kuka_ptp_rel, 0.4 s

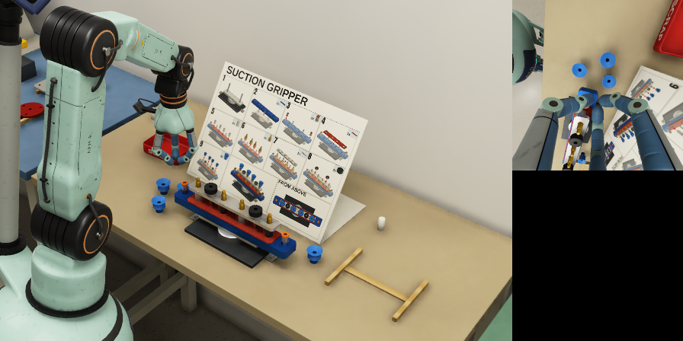R joints -27 -7 124 -6 54 29, 283 147 982, -1 0 -100, 100 3 -1, 10, tips 0 -15 144, 10 6 143, -11 7 143. Torso joints 191. Base. Camera -428 -1112 1966, 49 65 -58, 81 -59 2

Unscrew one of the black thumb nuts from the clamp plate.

PTP_REL {A1 5.89, A2 -2.71, A3 -0.28, A4 1.19, A5 2.57, A6 40.14}
GRIP(20.4)
SET_thumb({thumb_x 0.0, thumb_y -18.1, thumb_z 10.7})
SET_index({index_x 23.8, index_y 13.7, index_z 16.4})
SET_middle({middle_x -22.5, middle_y 12.8, middle_z 15.9})
